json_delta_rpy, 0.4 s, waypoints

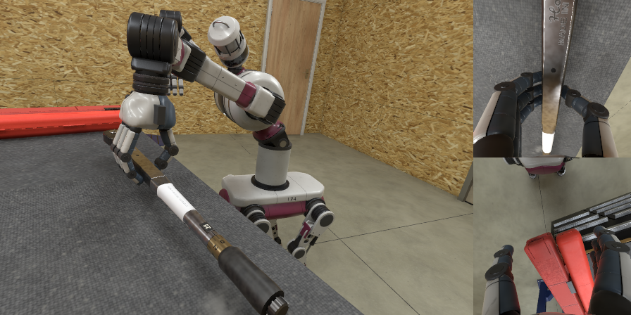R 520 36 321, -2 0 -100, -1 100 0, 126, tips 0 -75 145, 23 74 147, 0 74 147, -23 74 147. L 628 621 236, 9 3 -99, -94 -33 -10, 22, tips 0 21 144, 23 -19 146, 0 -19 147, -23 -19 147. Camera 625 1115 447, -32 -88 -34, -95 31 8

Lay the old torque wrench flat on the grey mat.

{"right": {"position": {"x": -0.9, "y": -1.0, "z": 0.4}, "rotation": {"roll": 0.1, "pitch": 0.0, "yaw": 0.0}}, "left": {"position": {"x": 8.8, "y": -5.5, "z": 33.7}, "rotation": {"roll": 0.3, "pitch": -0.1, "yaw": -0.2}, "grip": 0.05, "thumb": {"thumb_x": 0.0, "thumb_y": -20.5, "thumb_z": -9.0}, "index": {"index_x": 0.0, "index_y": 10.5, "index_z": -3.7}, "middle": {"middle_x": 0.0, "middle_y": 11.1, "middle_z": -4.0}, "ring": {"ring_x": 0.0, "ring_y": 11.0, "ring_z": -4.1}}}
